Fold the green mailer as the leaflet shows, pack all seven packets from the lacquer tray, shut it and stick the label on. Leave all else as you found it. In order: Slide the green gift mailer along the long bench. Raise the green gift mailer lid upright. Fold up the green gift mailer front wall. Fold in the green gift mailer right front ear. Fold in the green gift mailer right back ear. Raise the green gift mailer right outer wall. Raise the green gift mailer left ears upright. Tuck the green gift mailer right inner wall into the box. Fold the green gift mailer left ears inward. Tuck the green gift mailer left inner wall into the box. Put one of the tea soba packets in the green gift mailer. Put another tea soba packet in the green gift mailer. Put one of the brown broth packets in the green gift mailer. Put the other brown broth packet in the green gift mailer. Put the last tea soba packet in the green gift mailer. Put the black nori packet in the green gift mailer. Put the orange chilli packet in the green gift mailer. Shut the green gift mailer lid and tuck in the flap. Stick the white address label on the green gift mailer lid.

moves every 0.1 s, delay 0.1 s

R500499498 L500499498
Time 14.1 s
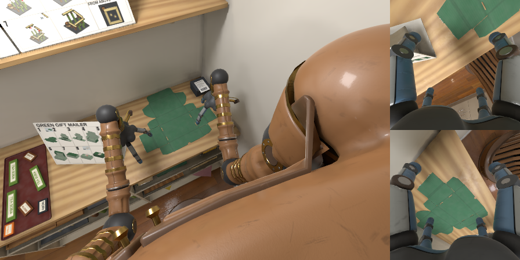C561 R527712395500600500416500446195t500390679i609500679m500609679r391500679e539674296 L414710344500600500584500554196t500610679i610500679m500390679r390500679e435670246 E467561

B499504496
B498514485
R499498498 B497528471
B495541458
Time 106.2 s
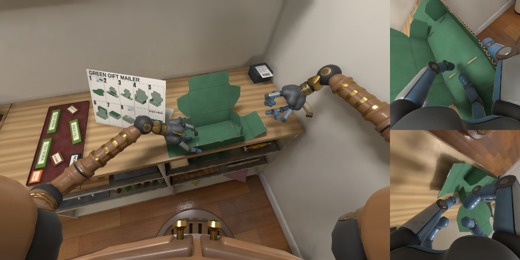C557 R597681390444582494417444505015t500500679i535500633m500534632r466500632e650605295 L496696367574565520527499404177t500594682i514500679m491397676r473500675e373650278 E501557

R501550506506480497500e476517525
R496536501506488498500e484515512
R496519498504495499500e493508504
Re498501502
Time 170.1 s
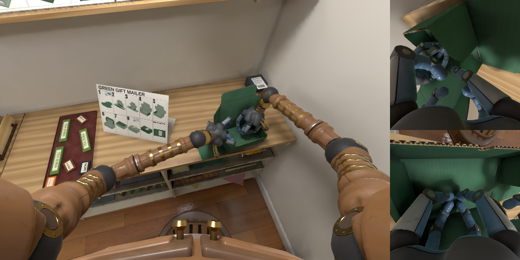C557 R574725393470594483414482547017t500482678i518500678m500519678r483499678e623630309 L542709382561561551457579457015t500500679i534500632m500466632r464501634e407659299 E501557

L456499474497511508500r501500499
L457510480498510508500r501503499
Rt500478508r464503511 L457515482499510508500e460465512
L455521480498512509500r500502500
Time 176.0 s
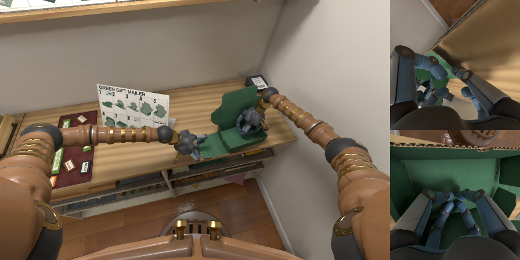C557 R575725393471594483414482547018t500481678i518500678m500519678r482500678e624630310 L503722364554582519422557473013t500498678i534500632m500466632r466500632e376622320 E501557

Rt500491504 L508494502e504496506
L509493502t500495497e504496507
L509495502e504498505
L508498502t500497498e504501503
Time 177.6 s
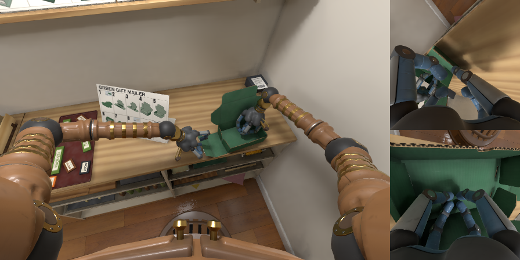C557 R575725393471594482414482547017t500482678i518500678m500519678r482500678e624630310 L506715365554582519423558473015t500500679i534500632m500466632r466500632e377619323 E501557

L505501500t500500499
L507499501
L510496502
Rr464498511 L511495502t500498500
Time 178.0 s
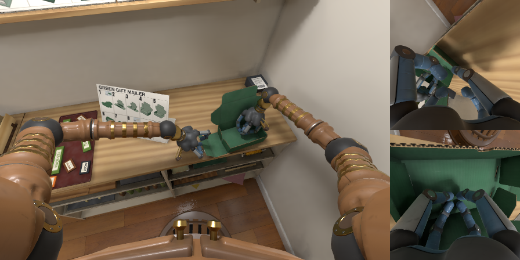C557 R575725393471594482414482547017t500482678i518500678m500519678r482500678e624630310 L508713366554582519423558473015t500500678i534500632m500466632r466500632e377619324 E501557

Rt500492504 L510496502t500500501
L507498501t500500501
Lt500502501
hold
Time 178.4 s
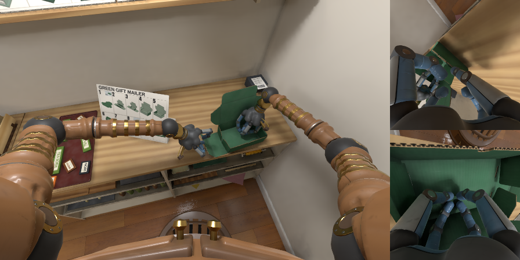C557 R574725393471594482413482547017t500482678i518500678m500519678r482500678e624630310 L510712366554582519423558474013t500498678i534500632m500466632r466500632e378618325 E501557

hold
L491500496t500503501
L481501492
Rt500492504 L476512491
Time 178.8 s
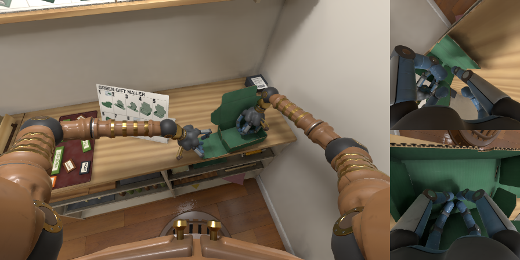C557 R574725393471594482413482547017t500482678i518500678m500519678r482501678e623630309 L507712365554582519423558474015t500500679i534500632m500466632r466500632e377618324 E501557

Rr464497511 L478526491t500499500
L488533495499500503500t500499500
L499531499498500505500
L503519501498500504500
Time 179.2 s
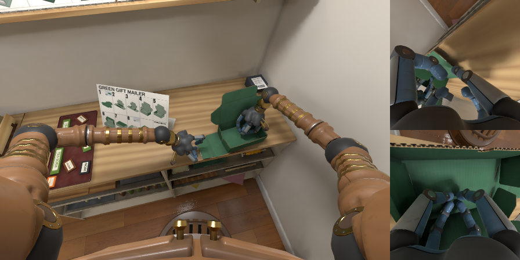C557 R575725393471594482413482547017t500482678i518500678m500519678r482501678e624630310 L500723362553583519421556473015t500500679i534500632m500466632r466500632e373620319 E501557

L502507500
Rr464496511 L500501500500500501500
L500500500
hold
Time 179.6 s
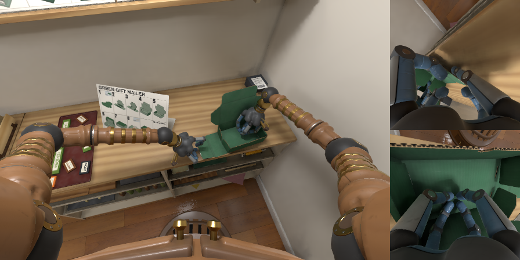C557 R574725393471594482413482547017t500482678i518500678m500519678r482501678e624630310 L500726362551584518420553473015t500500679i534500632m500466632r466500632e376622320 E501557

hold
L504503501501500496500
L508505502502500493500
L511504503502500495500
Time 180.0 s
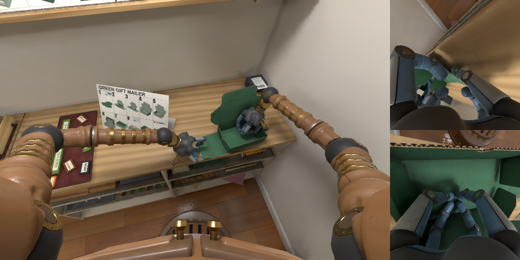C557 R574725393471594482413482547017t500482678i518500678m500519678r482501678e623630310 L502727363555582519423558474015t500500679i534500632m500466632r466500632e375624318 E501557

L514502505
Rr464495511 L520501508500500501500
L528500510499500502500e526504517
L535500512499499502500e533505520
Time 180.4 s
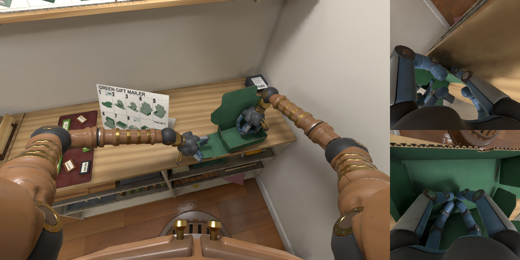C557 R575725393471594482413482547017t500482678i518500678m500519678r482501678e624630310 L509727366555581519423559474015t500500679i534500632m500466632r466500632e380626320 E501557

L539501512500499502500
Rt500492504 L538502511500500502500i501501501
Rr465495511 L532501509499500502500t500497498
L522496506499500503500
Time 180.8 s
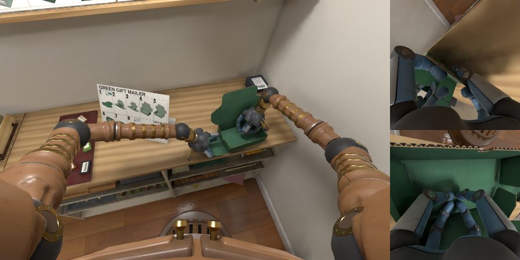C557 R575725393471594482414482547017t500482679i518500678m500519678r482500678e624630310 L524727371552583518421555473017t500502680i534500632m500466632r466499632e396628330 E501557

L513491504499500505500t500496498r500501501
L510488503497500511500
L511487503495500517500t500495497
L514486502496500521500t500494496e552470536
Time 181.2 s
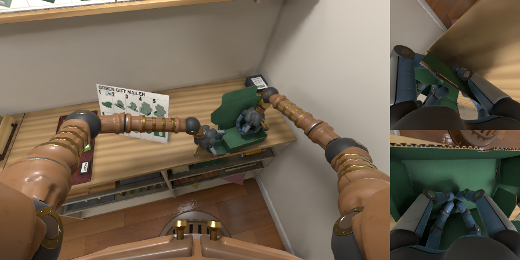C557 R575725393471594482413482547017t500482679i518500678m500519678r482500678e624630310 L528723372539591514414541470018t500503680i534500632m500466632r466500632e407621339 E501557

L516486501498499524500t500493496e562468534
L518486499500498525500
Rr465494511 L519487498501498525500t500494497i500501501
L518490497501498523500t500492496
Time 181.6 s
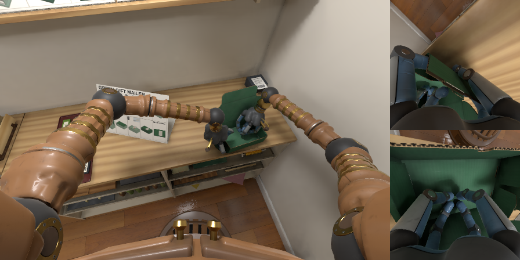C557 R574725393471594482413482547017t500482679i518500678m500519678r482500678e623630309 L532718372504599513406509467019t500504680i534499632m500466632r466502632e433610349 E501557

L516490499501500519500t500491495r499498500
L507487498501501511500t500490495r499497500
L496483496502502503500t500489494e501485506
L482478494504501493500t500489494e465479509
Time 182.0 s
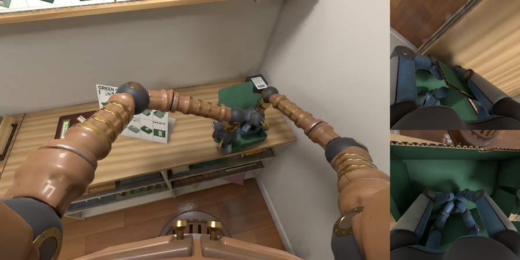C557 R574725393471594482413482547017t500482679i518500678m500519678r482501678e622630309 L533714370489598515406495465018t500503680i534499633m500466632r466500632e445606351 E501557

L471475491506500485500t500489494r498499500e436484505
L468477489505497481500t500489493i500503500e423496495
Rt500491504 L470481487504493480500t500489493i500504500r500501500
Rr465493511 L472482487504491479500i500504499
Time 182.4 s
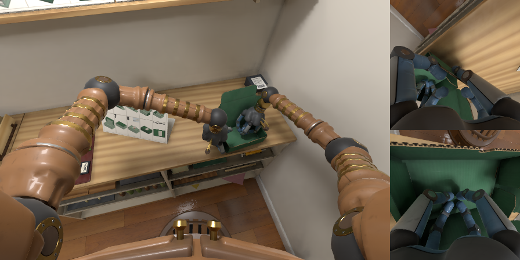C557 R574725393471594482413482547017t500482679i518500678m500519678r482500678e623630309 L523705366513597523411521460015t500500679i535499633m500466632r465499632e416604349 E501557

L475486487502489479500t500490494
L477490488499487479500t500496498
L479494489496486478500t500503502i500499500e439527455
L479496490495485479500t500507504i500498500
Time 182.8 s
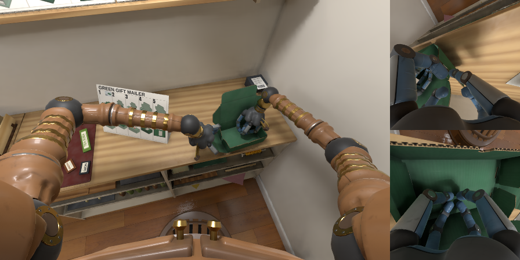C557 R574725393471594482413482547017t500482679i518500678m500519678r482500678e623630309 L515700362534590527428544446007t500492674i535502632m500466632r465500632e393611338 E501557

L481496490495485479500t500507504
L486497492497488483500
L493499496499494491500
hold
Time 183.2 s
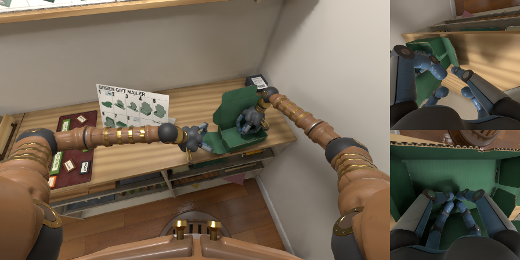C557 R575725393471594482413482547017t500482679i518500678m500519678r482500678e624630310 L508698359552580531454557431015t500500678i535500632m500466632r465500632e372625314 E501557

hold
hold
R497515495498500500500 L487517503502509503500
R497515495496500500500 L476534507504517505500
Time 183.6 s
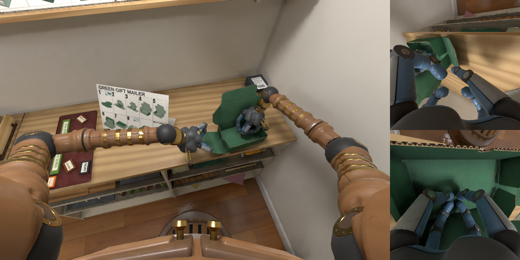C557 R574725393471594482413482547017t500482679i518500678m500519678r482500678e623629310 L506701359552580529450557435015t500500678i535500632m500466632r466500632e371622315 E501557

R497515496495500500500 L488542512502512497500e498486509
R497515496495500499500 L508540514498502488500e508514496
R498515495495500499500t500493503 L522525511494492482500e511533482
R498515495495500500500 L527507509491484479500e510541471
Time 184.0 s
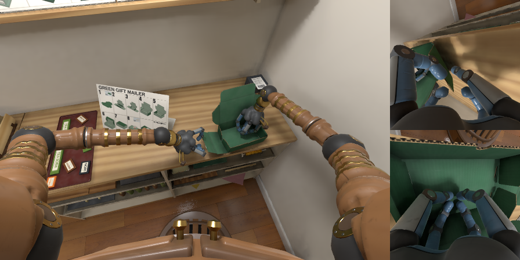C557 R574725393473594479413485548018t500481679i518500678m500519678r482499678e622629312 L506716363562574524451561438015t500500678i535500632m500466632r465500632e372621316 E501557

Rr465495511 L524493505485479479500e507540465
Rt500495502 L518486502479476479500e506538462
Rr465496511 L514487501479478481500
L513490502482483482500
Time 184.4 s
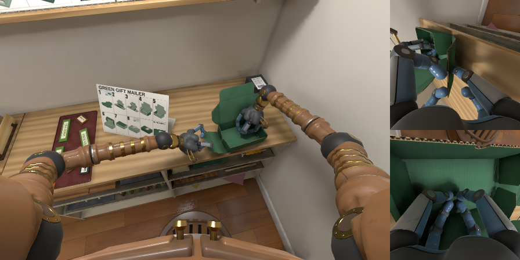C557 R574725394473593477413486548019t500480679i518500678m500519678r482499678e621628314 L515712366575560529493551414015t500500679i535500632m500466632r466500632e374637302 E501557

Rt500496502r465497511 L513493502483485483500
L513495501484486484500
L513496501484487484500
Rt500497502 L514497501483489483500
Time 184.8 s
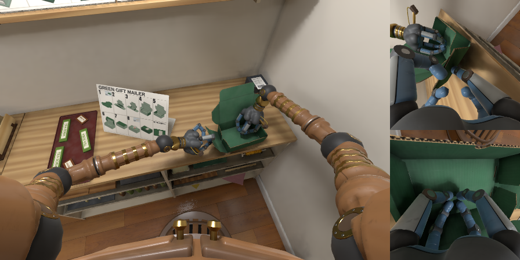C557 R574725394473594477413486548019t500480679i518500678m500519678r482499678e620628314 L522709367582547533526521406015t500500678i535500632m500466632r466500632e379649290 E501557

Rr465498511 L514497502483490483500
L516498503484491485500t500501501
L521498505486492487500
L525498507489494490500
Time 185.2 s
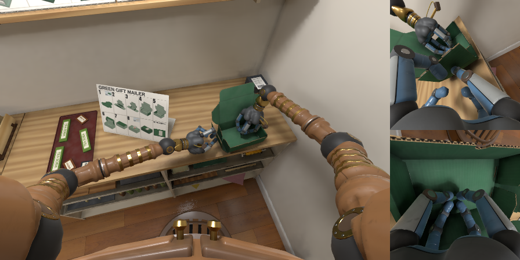C557 R574725394473594477413486548018t500481679i518500678m500519678r482499678e620628314 L528707368586537534539493408014t500499679i535500632m500466632r466500632e382650291 E501557

L517499505494497495500t500502501
Rt500497501r465498511
Lt500503501
L500500500
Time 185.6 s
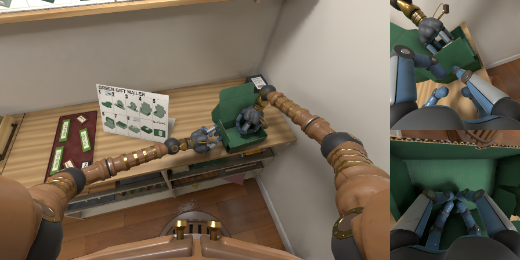C557 R574725394473594477413486548018t500481679i518500678m500519678r482500678e620628314 L533707369587534535542483411015t500500679i535500632m500466632r466500632e387653293 E501557

Lt500501500
L504500501501500500500
Rt500498502 L515500505504500499500
Rr465499512 L527499508507501499500
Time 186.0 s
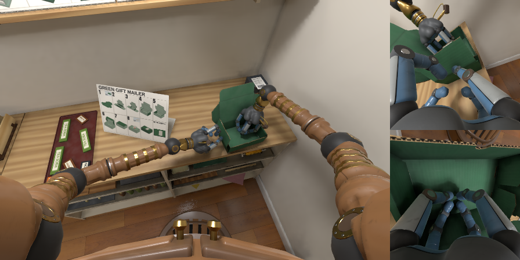C557 R574725394473594477413486548018t500481679i518500678m500519678r482500678e620628314 L534707370587533535542485411016t500501679i535500632m500466632r466500632e387653293 E501557

L527499507506501501500
Rt500497501 L520499506502499504500t500501501
L516500506500498506500t500502502
L517501505498497508500t500504502e537525473
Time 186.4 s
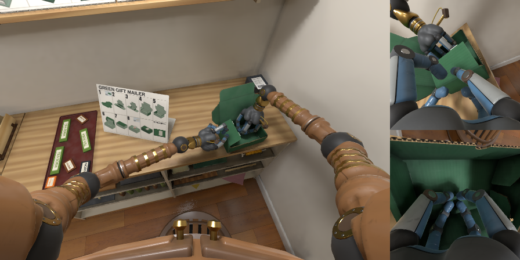C557 R575725394473594477413487548018t500481679i518500678m500519678r482500678e621628314 L544706373587533537542491410012t500497677i535500632m500466632r466500632e398659291 E501557

L517502505496496512500t500505503e541521479
Rr464498511 L516503505495495516500e544518484
L512505505494495518500t500505502
L507507503493494518500t500504502
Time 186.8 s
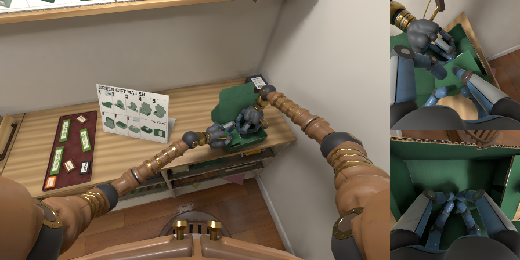C557 R574725394473594477413487548018t500481679i518500678m500519678r482500678e620628314 L550707375577551538547495412015t500500679i535500632m500466632r466500632e414668283 E501557

L503508501493494518500t500502501e521497520
L501509501493494519500e509485541
L501509502493494520500e508476555
L500509502493494521500t500500499e514470560
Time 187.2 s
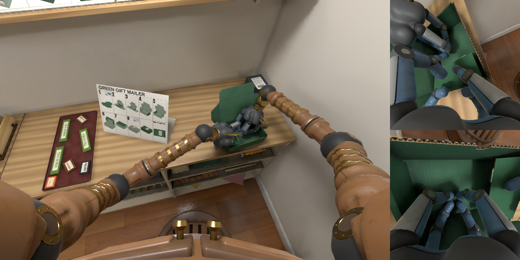C557 R574725394473594477413487548018t500481679i518500678m500519678r482500678e620628314 L551712376554576536556500417018t500503680i535500632m500466632r466500632e424664298 E501557

L499509502492495522500t500499499e524470555
L499509502491495523500t500498499e535472547
L498509500491494524500e543472541
Rr463497511 L495508500494493527500t500497499e549470537
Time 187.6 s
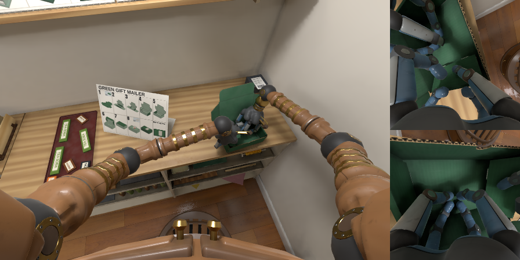C557 R574725393473594477413487548018t500481679i518500678m500519678r482500678e620628314 L550717376522593529561510421017t500502680i535500632m500466632r466500632e437651318 E501557

L492507501496492529500e556469531
L492504502495486527500t500497498e561470522
Rr463497512 L494501503495481523500e563468516
L494500503497480520500t500496498e559470509
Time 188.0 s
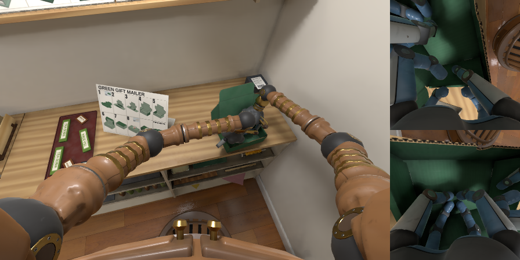C557 R574725393473594477413486548017t500482679i518500678m500519678r482501678e620628314 L546719376484596523566528430017t500502680i535500632m500466632r466500632e455642327 E501557

Rr463496512 L492500502499482516500
L491502500499489510500t500493496
L489504498
Rr463495512 L489509498t500491495
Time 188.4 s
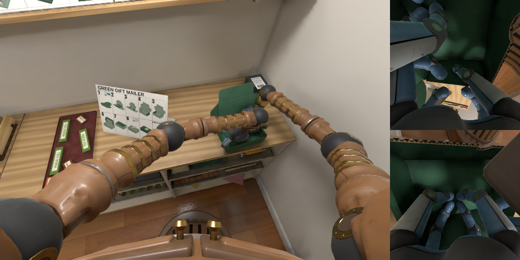C557 R573725393473593477413486548017t500482678i518500678m500519678r483501678e619628314 L543718376462591515573540445020t500505681i535500632m500466632r466500632e475632328 E501557

L491513499t500490495
L493517498t500491495
Rr463493512 L493520498
L491522499r501503502
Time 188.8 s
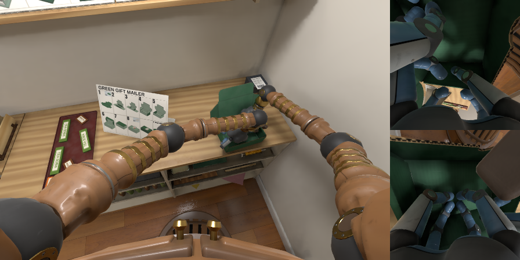C557 R573726394472593477413486548017t500482678i518500678m500519678r483502678e619628314 L543721376462591515573539444013t500498677i535500632m500466632r465495627e476633328 E501557

L490522500r501504505
Rt500495503r463492512 L488521499t500497498r502505506
Rr463491512 Lt500498499r503507507
L487519499t500499500r504508508
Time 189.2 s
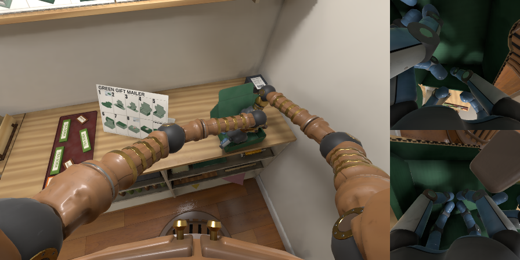C557 R573726394472593477413486547016t500483678i518500678m500519678r483502678e619628315 L544722377463592515573538443011t500496677i535500632m500466632r464494624e476633328 E501557

Lr504508509
Rr462490512 Lt500501500r504509509
Rt500494503 Lt500501500r504510509
Rr462489511 L489519498r504511510
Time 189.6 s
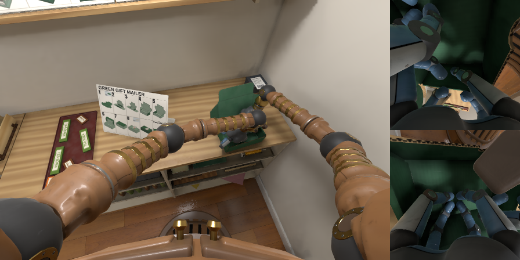C557 R573726394472593477413486547016t500483679i518500678m500519678r483502678e619628315 L543721377463592515573538443014t500499678i535500632m500466632r464496625e475634328 E501557

R500513496500500501500 L491516499r505510511
R501511496503501502500t500493502r462488511 L493513499r505511511
R502509496505502503500 L495510499t500499500r505512511
R501508496506502502500r462488511 L495508499r505511511
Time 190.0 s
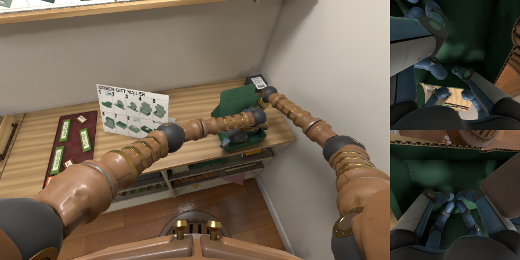C557 R574725393470594482414482547017t500482678i518500678m500519678r482501678e621629312 L544720377463592514573538443017t500502679i535500632m500466632r464499627e476633328 E501557

R497508496t500494503 L492508499t500496498r504510512
R491508496501501501500t500495503 L486510498502500502500t500494497r503509513
R482509495r464491510e494504502 L475512496t500492496r502508513e479509500
R472510493499502500500t500498502 L464514494501500502500t500489494r501507512
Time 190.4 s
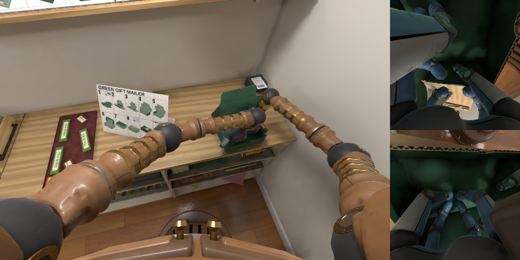C557 R571725393468594488415478547020t500479679i518500678m500519678r479497679e624632306 L541719377464592516572538443022t500507682i535500632m500466632r467505631e472634328 E501557

R464511491r466494510 L456515493500500502500
R459511490499502500500t500499501r467495510 L452516492500501503500t500486493r500504512
R457511489499502501500r468496510 L450515492501501503500t500485492r499503512e461517493
R456512489498502501500t500499500 L448515491501501503500t500483491r498502513e458516491
